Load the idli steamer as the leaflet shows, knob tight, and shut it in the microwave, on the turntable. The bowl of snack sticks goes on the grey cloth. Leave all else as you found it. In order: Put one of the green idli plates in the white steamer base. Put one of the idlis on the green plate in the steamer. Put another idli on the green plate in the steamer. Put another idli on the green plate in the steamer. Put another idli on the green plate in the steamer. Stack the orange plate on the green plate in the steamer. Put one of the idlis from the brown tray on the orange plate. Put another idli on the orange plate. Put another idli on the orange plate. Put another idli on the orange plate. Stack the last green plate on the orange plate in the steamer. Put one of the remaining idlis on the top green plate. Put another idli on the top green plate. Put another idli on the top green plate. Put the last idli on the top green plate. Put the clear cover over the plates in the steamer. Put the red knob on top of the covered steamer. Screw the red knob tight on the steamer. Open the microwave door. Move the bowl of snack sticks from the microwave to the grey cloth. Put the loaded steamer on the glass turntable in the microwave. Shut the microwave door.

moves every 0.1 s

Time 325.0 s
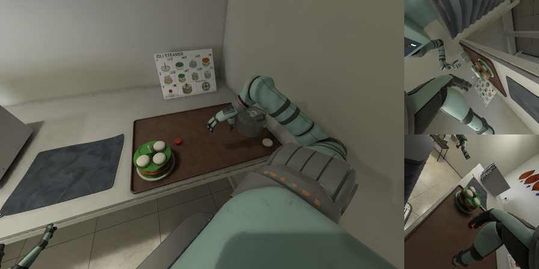C547 R520597346498600509400499492068t513499605i518579605m503579605e598587309 L395602259466521592406500465080t513510603i518411604m503410605e401575141 E456547

R543514510502519499500e512515460
R543516511501519499500e507515463
R543515511501518499500e504514465
R543514511502518498500e502513467
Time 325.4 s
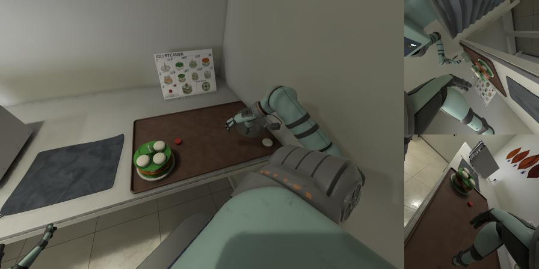C547 R541604351501599511403499523068t513499605i518579605m503579605e602593292 L395602259466521592406500465080t513510603i518411604m503410605e401575142 E456547

R543516510502519498500e499513469
R543517509501519498500e497514471
R544517508501519498500e495513474
R545516508501519498500e493512477
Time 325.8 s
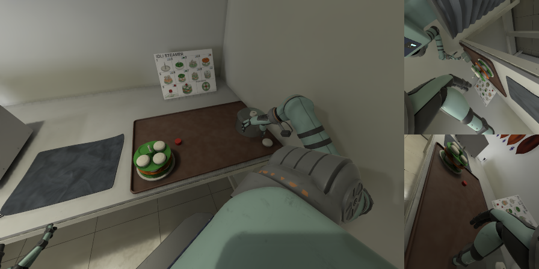C547 R561611355506599512413499549068t513499605i518579605m503579605e601599280 L395602259466521592406500465080t513510603i518411604m503410605e401575141 E456547

R544515509501519498500e492511483
R542514510501518498500e492510488
R540516510501518498500e491512491
R536519509501518498500
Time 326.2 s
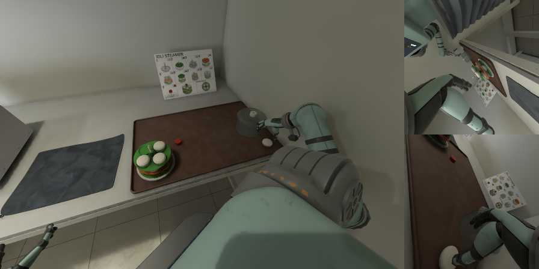C547 R579618359511599511430500571068t513499605i518579605m503579605e597603274 L395603259466521592406500465080t513510603i518411604m503410605e401576142 E456547

R525520506501516498500
R514518504501512498500
R506513502500507499500
R500506500500503499500
